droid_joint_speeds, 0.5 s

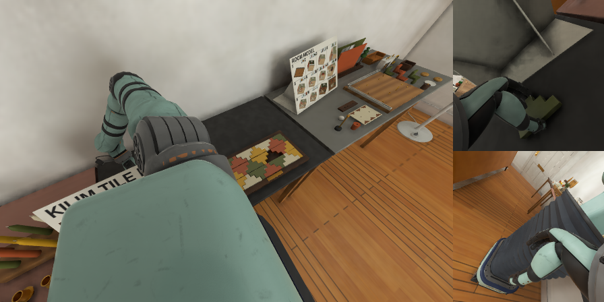R joints 51 64 -78 115 128 -95 -83, 252 -232 65, 0 0 -100, -98 22 0, 65, tips 13 1 105, 18 78 105, 3 78 105. L joints -26 84 -103 74 21 81 -60, -218 501 16, 0 0 -100, -39 92 0, 49, tips 13 -7 105, 18 -68 106, 4 -68 106. Torso joints 318. Base. Head 66 54. Camera 48 67 636, 19 54 -82, 91 -41 -5

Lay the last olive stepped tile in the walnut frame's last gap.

[0.00, 0.00, 0.00, 0.00, 0.00, 0.00, 0.00, 0.20, 0.000, 0.000, 0.000, 0.000, 0.000, 0.000, 0.000, 0.000, 0.000, 0.05, 0.30, -0.01, 0.27, -0.15, -0.10, -0.06, 0.60, 0.002, -0.034, -0.014, 0.001, 0.025, -0.008, 0.000, 0.016, -0.004, 0.000, 0.000, 0.000, 0.000, 0.00, 0.00]
